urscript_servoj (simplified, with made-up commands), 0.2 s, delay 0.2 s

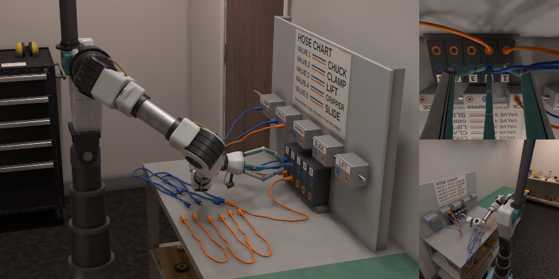R joints 60 39 -115 101 -36 -76 64, 659 -115 102, 98 0 -18, 9 86 49, 21, tips 0 -17 199, 14 9 199, -15 9 200. Torso joints 456. Base. Camera -233 -2191 1025, 28 90 -34, 96 -29 1
servoj([1.0395, 0.6751, -2.0121, 1.7547, -0.6227, -1.3328, 1.1102])
rq_move(224)
set_thumb([0.000, -0.017, 0.199])
set_index([0.014, 0.009, 0.199])
set_middle([-0.015, 0.009, 0.200])
set_torso([0.456])
set_base([0.000, 0.000, 0.0000])

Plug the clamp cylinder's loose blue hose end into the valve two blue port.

servoj([1.0390, 0.6733, -2.0138, 1.7526, -0.6244, -1.3368, 1.1035])
rq_move(240)
set_thumb([0.000, -0.009, 0.200])
set_index([0.007, 0.004, 0.200])
set_middle([-0.007, 0.004, 0.200])
set_base([0.000, 0.000, 0.0002])
